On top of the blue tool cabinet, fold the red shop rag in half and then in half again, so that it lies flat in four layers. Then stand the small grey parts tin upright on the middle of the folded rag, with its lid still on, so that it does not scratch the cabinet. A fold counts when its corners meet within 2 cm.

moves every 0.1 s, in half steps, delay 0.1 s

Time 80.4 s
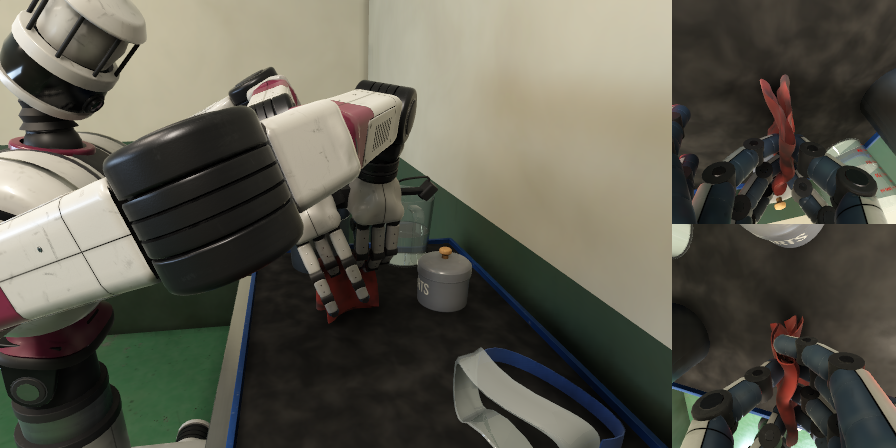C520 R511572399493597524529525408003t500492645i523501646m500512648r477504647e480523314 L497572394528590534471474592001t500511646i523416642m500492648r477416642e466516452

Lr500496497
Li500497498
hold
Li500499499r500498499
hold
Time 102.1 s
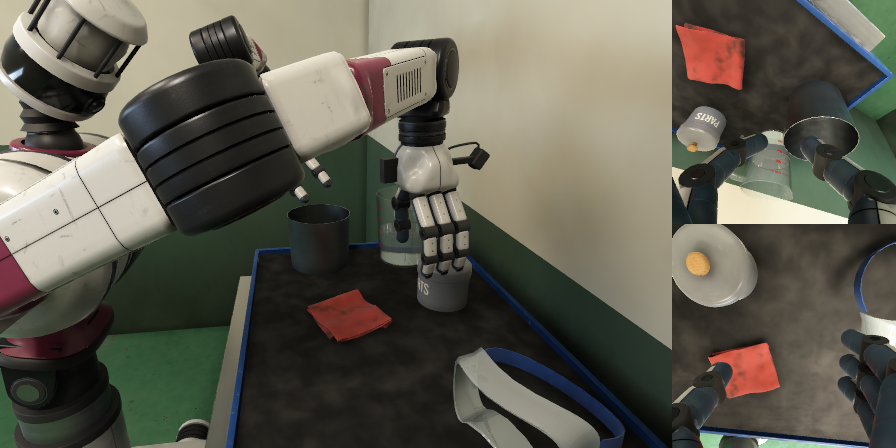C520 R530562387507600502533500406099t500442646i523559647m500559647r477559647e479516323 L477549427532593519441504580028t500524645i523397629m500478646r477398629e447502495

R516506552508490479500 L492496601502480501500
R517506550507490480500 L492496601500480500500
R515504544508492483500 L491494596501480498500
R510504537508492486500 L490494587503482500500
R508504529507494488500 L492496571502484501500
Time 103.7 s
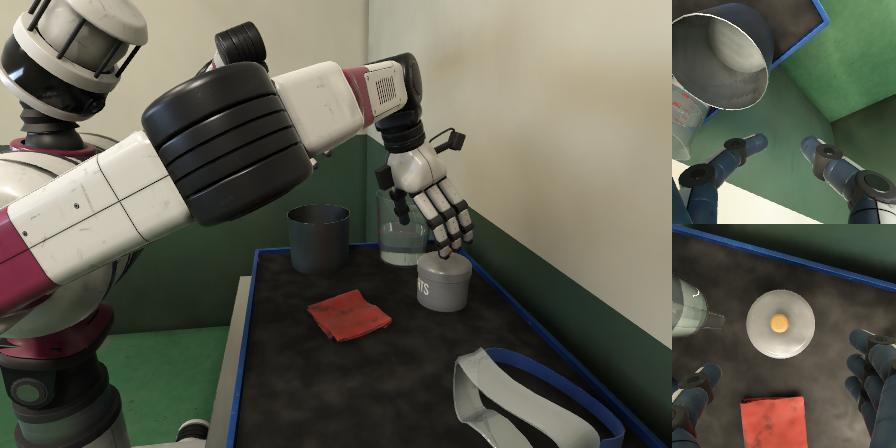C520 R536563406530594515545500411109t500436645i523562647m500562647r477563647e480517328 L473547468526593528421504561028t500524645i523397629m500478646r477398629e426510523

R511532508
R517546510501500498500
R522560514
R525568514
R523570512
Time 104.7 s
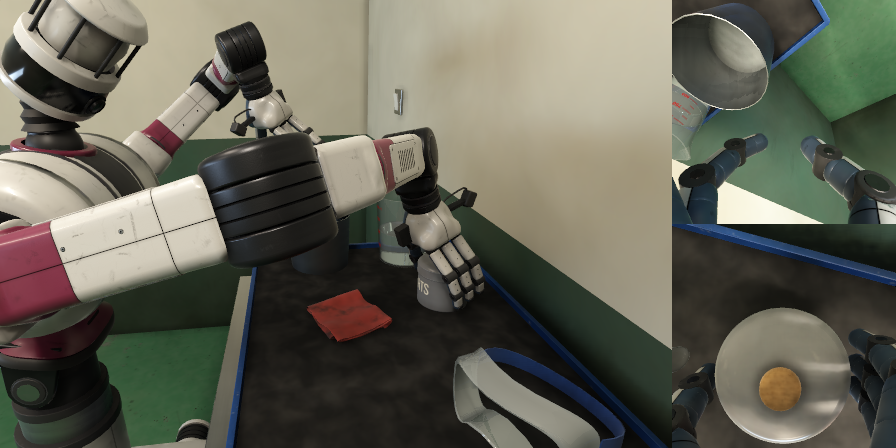C520 R545588412531594516545500411109t500436645i523562647m500562647r477563647e486530334 L473547468526593528421504561028t500524645i523397629m500478646r477398629e426510523

hold
R500504500
hold
hold
Rt500506500i500496500m500497500r500497500
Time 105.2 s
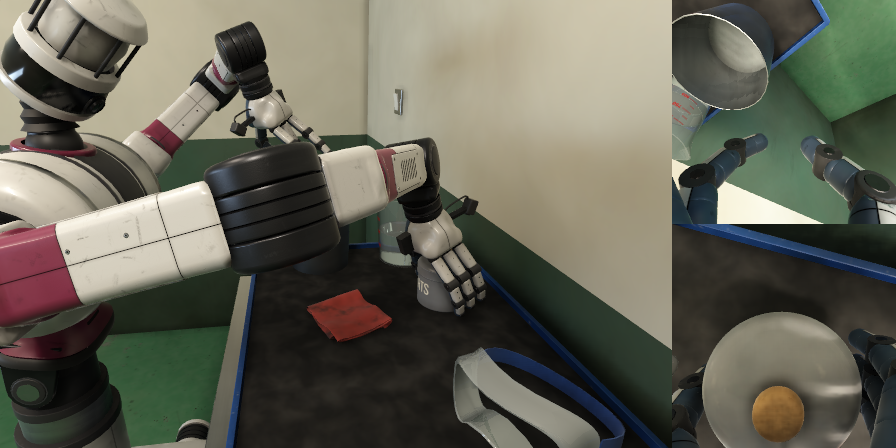C520 R546591412531594516545500411109t500436645i523562647m500562647r477563647e486531335 L473547468526593528421504561028t500524645i523397629m500478646r477398629e426510523

Rm500496500r500496500
Ri500496500
Rt500503500i500496500m500496500r500496500
Ri500496500m500496500r500496500
Rt500502500i500496500m500496500r500496500
Rt500502500i500495500m500496500r500496500
Rt500503500i500495500m500496500r500496500
Rt500503500i500495500m500496500r500496500
Rt500504500i500495500m500496500r500496500
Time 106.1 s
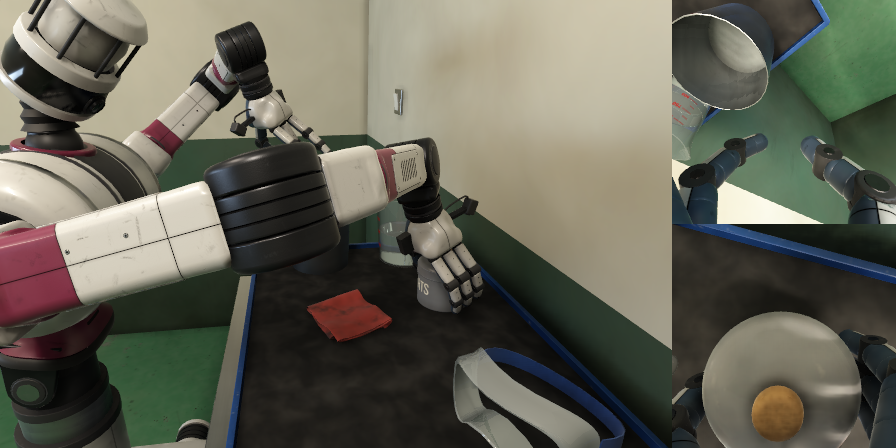C520 R546591412531594516545500411094t500443645i523553647m500554647r477554647e486531335 L473547468526593528421504561028t500524645i523397629m500478646r477398629e426510523

Rt500504500i500495500m500495500r500495500
Rt500504500i500495500m500495500r500495500
Rt500504500i500495500m500495500r500495500
Rt500504500i500495500m500500499r500495500
Rt500504500i500495500m500501500r500495500
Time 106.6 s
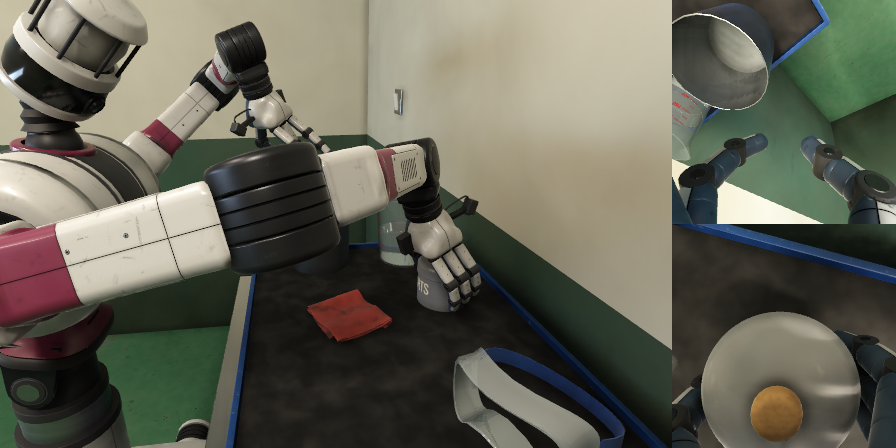C520 R546591412531594516545500411084t500447645i523546647m500548647r477548647e486531335 L473547468526593528421504561028t500524645i523397629m500478646r477398629e426510523

Rt500499500i500495500r500495500
Ri500495500r500500499
Rt500507500i500497500m500496500r500497500
Rt500524499i500491499m500488500r500491500
Rt500537495i500485498m500481499r500483499
Rt500539492i500481497m500480498r500480497
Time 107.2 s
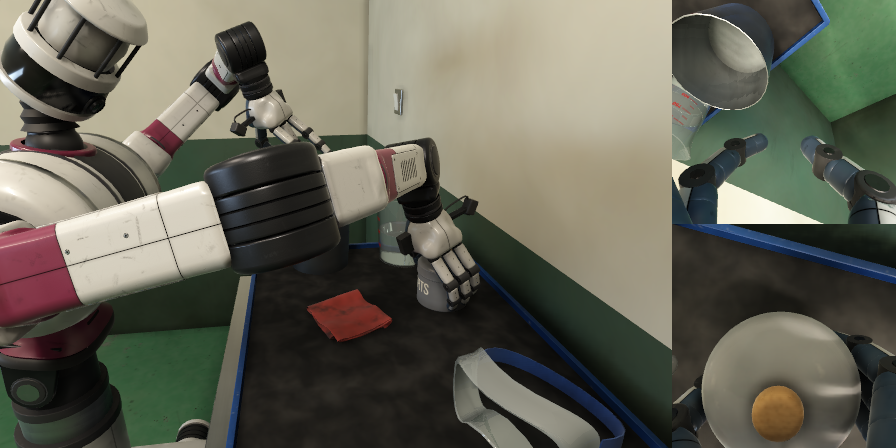C520 R546591412531594516545500411081t500450645i523542647m500548647r477544646e486531335 L473547468526593528421504561028t500524645i523397629m500478646r477398629e426510523

Rt500539492i500479497m500477498r500478497
Ri500478497
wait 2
R500492500
R500480500
R500460500
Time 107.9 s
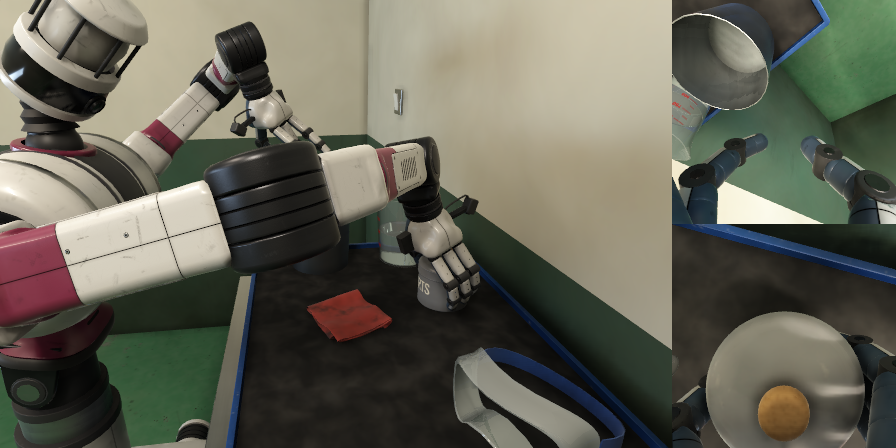C520 R546590412531594516545500411078t500452645i523542647m500548646r477544647e486531335 L473547468526593528421504561028t500524645i523397629m500478646r477398629e426510523

R497446500
R487436498
R475436494
R451452486
R430472477
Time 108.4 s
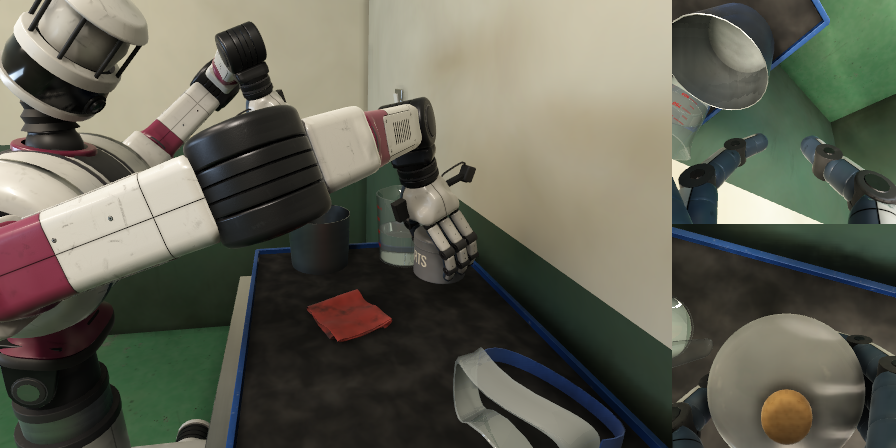C520 R542576411531594516545500411078t500452645i523541647m500548647r477543647e484524334 L473547468526593528421504561028t500524645i523397629m500478646r477398629e426510523

R418488473
R413496472
R410500473
R412502474
R416510475
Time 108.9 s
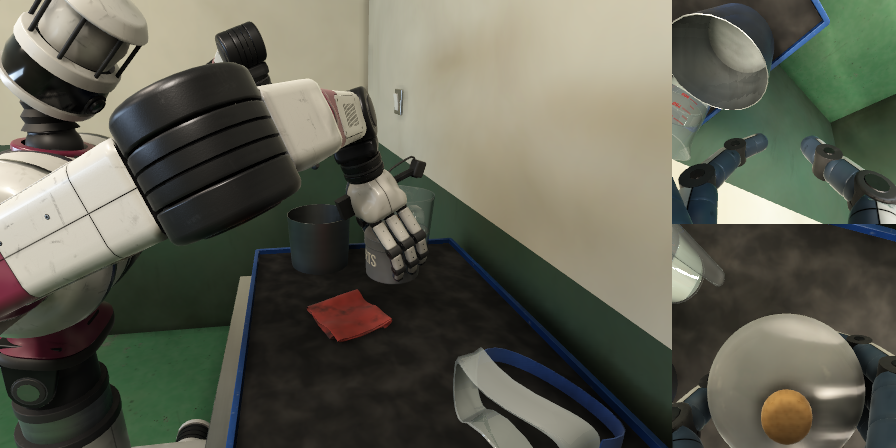C520 R520573404532593516545500411078t500452645i523541647m500548647r477543647e479517320 L473547468526593528421504561028t500524645i523397629m500478646r477398629e426510523

R425520476
R445534484
R467542490
R485538496e508518496
R496526499e508518499
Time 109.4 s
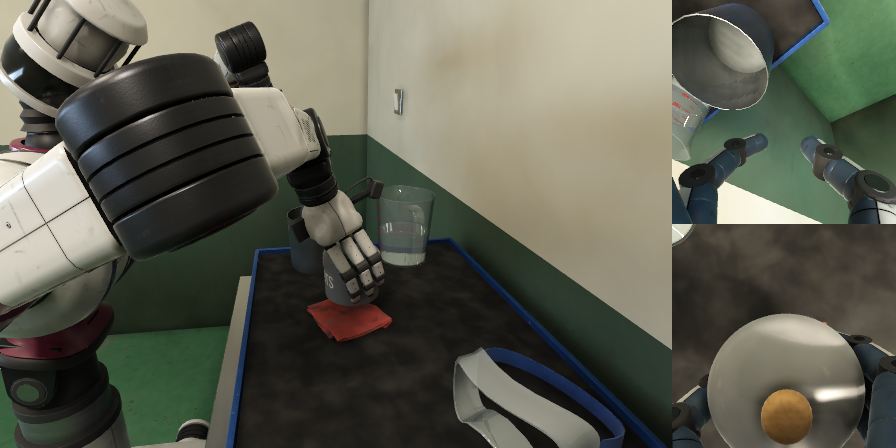C520 R505581400531594516545500411078t500452645i523541647m500548647r477543647e476516312 L473547468526593528421504561028t500524645i523397629m500478646r477398629e426510523

R498512499
hold
hold
hold
R500500500
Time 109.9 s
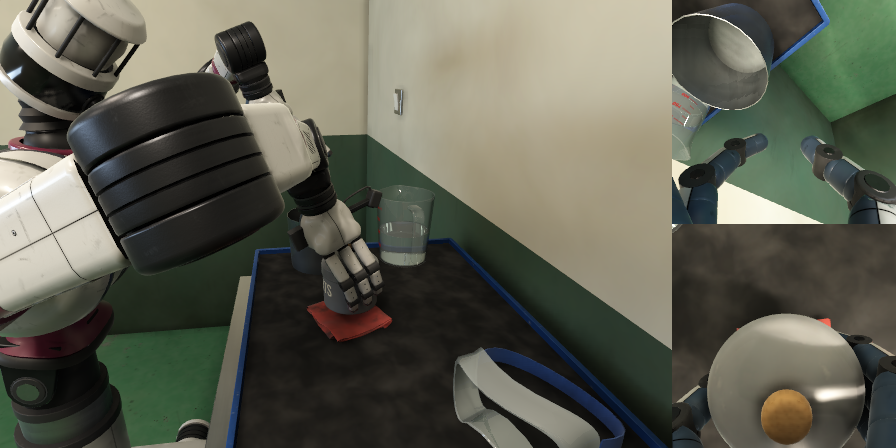C520 R505583399531594516545500411078t500452645i523541647m500548647r477543647e477518312 L473547468526593528421504561028t500524645i523397629m500478646r477398629e425510523

hold
hold
R500504500
R499508502
R499510502
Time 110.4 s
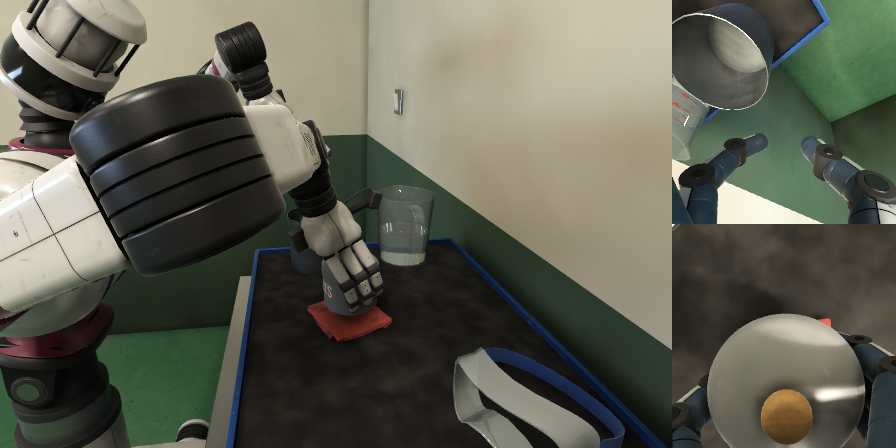C520 R505584399531594516545500411078t500452645i523541647m500548647r477543647e477519312 L473547468526593528421504561028t500524645i523397629m500478646r477398629e425510523

R500510500
R500512500
R500510500
R500510500
R500510500
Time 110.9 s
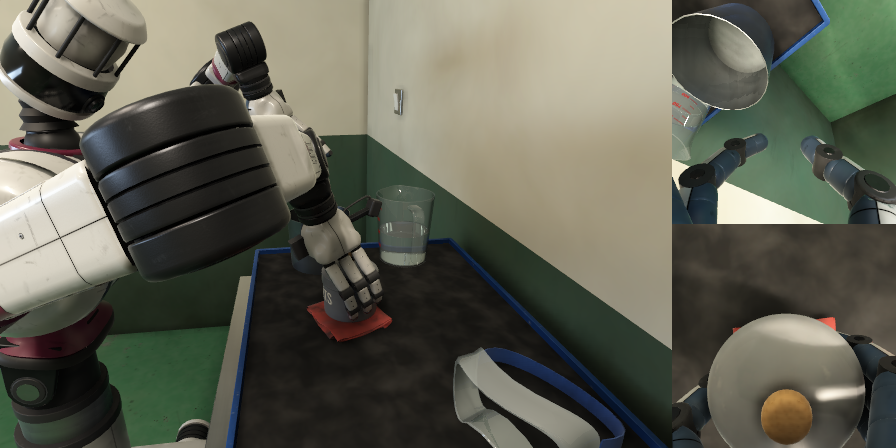C520 R505587400531594516545500411078t500452645i523541647m500548647r477543647e478520312 L473547468526593528421504561028t500524645i523397629m500478646r477398629e425510523

R500508500
R500506500
R500506500
R500506500
R500506500
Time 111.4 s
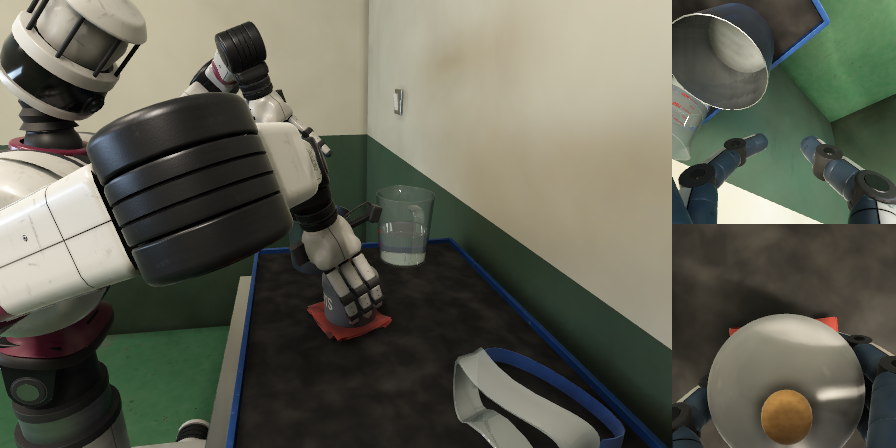C520 R505589400531594516545500411078t500452645i523541647m500548647r477543647e478521313 L473547468526593528421504561028t500524645i523397629m500478646r477398629e425510523

R500506500
R500498500
R500498500
hold
hold
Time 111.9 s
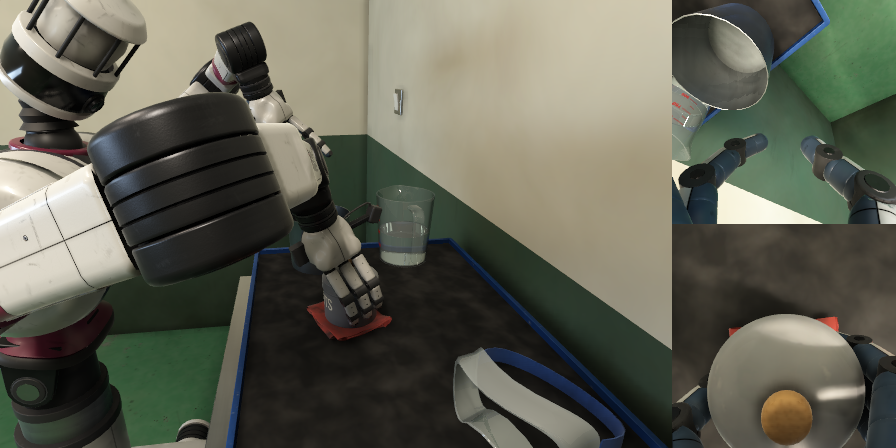C520 R505590400531594516545500411078t500452645i523541647m500548647r477543647e478521313 L473547468526593528421504561028t500524645i523397629m500478646r477398629e425510523

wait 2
R500502500t500532494i500482497m500480498r500482497
Rt500514499i500492499m500492500r500492499
Rt500499500i500501500m500501500r500501500
R500500500t500498500i500502500m500502500r500502500
Rt500497500i500503500m500503500r500503500
Rt500497500i500504500m500504500r500504500
Rt500490500i500514500m500510500r500512500
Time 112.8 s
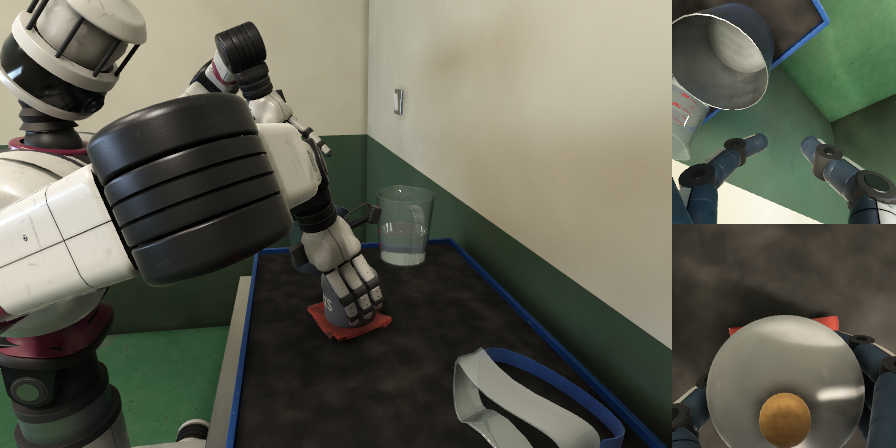C520 R505590400531594516545500411083t500449645i523544647m500550646r477546646e478521313 L473547468526593528421504561028t500524645i523397629m500478646r477398629e425510523

Rt500485500i500519500m500515500r500517500
Rt500488500m500510500r500514500
hold
Rt500497500
Ri500501500
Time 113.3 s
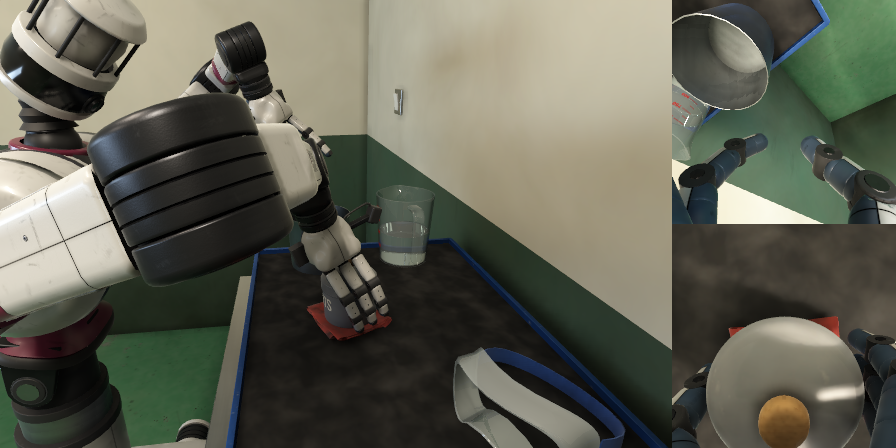C520 R505590400531594516545500411109t500437645i523562647m500563647r477562647e478521313 L473547468526593528421504561028t500524645i523397629m500478646r477398629e425510523

hold
hold
hold
hold
R498492499
R494482498
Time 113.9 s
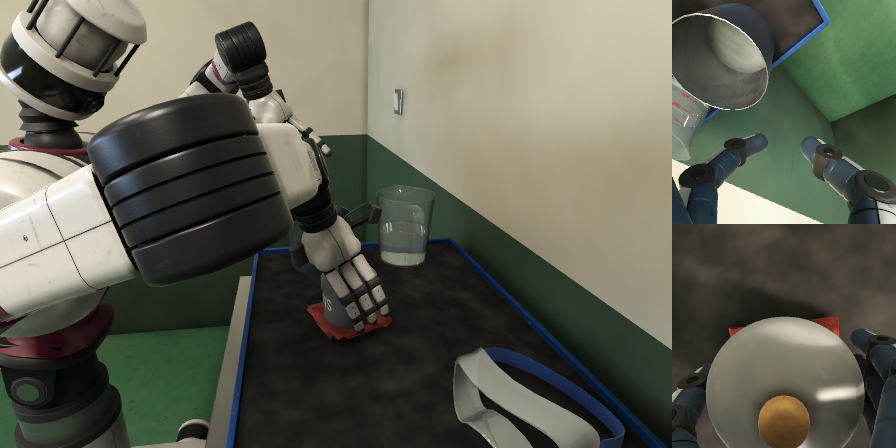C520 R505590400531594516545500411111t500435645i523563647m500563647r477563647e478521313 L473547468526593528421504561028t500524645i523397629m500478646r477398629e425510523

R488464493
R482446491
R477430488
R472420487
R472416487
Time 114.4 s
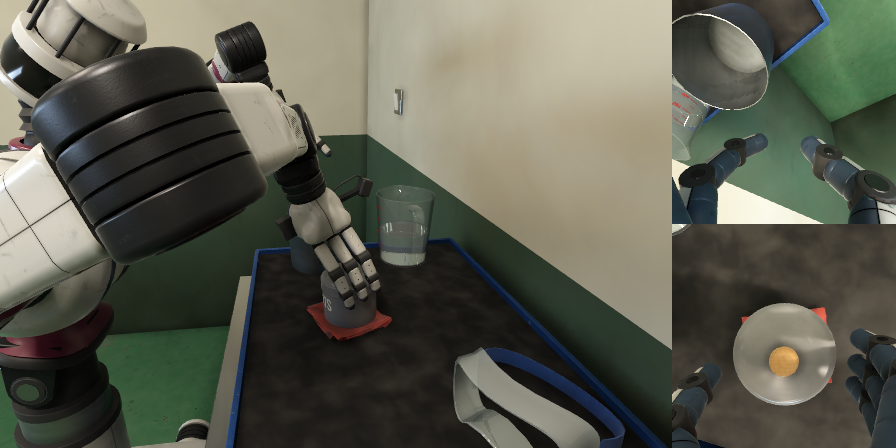C520 R500576397531594516545500411111t500435645i523563647m500563647r477563647e475516310 L473547468526593528421504561028t500524645i523397629m500478646r477398629e425510523

R472416487
R476426489
R480438490
R486458492
R492474497
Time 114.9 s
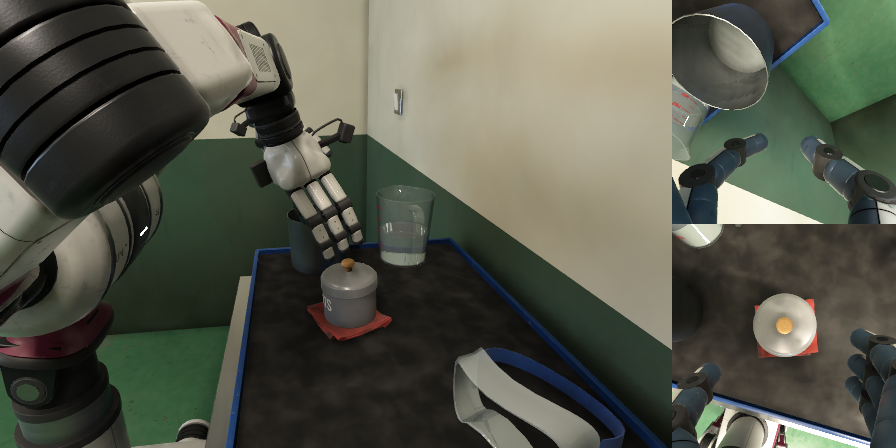C520 R494557394531594516545500411111t500435645i523563647m500563647r477563647e467507306 L473547468526593528421504561028t500524645i523397629m500478646r477398629e425510523

R498488499
hold
hold
hold
hold
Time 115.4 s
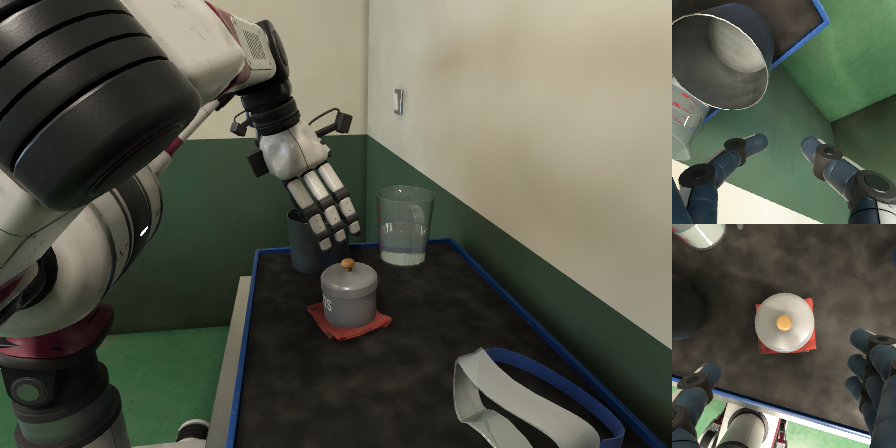C520 R493554394531594516545500411111t500435645i523563647m500563647r477563647e466506306 L473547468526593528421504561028t500524645i523397629m500478646r477398629e425510523

hold
hold
hold
hold
hold
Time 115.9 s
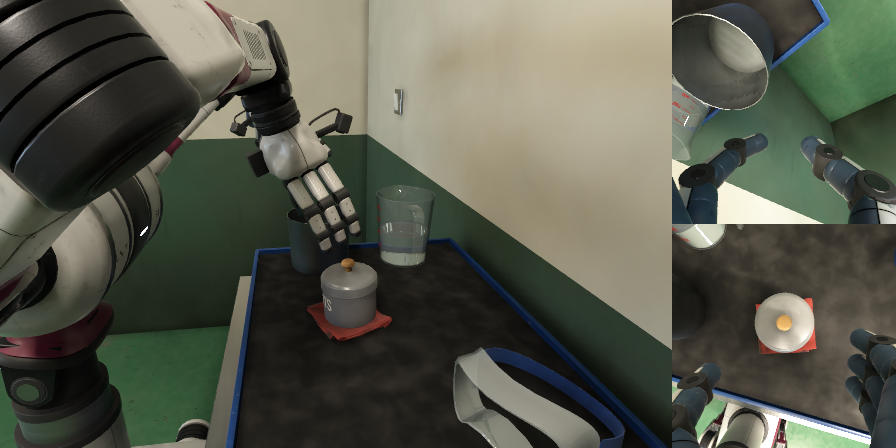C520 R493554394531594516545500411111t500435645i523563647m500563647r477563647e466506306 L473547468526593528421504561028t500524645i523397629m500478646r477398629e425510523

done
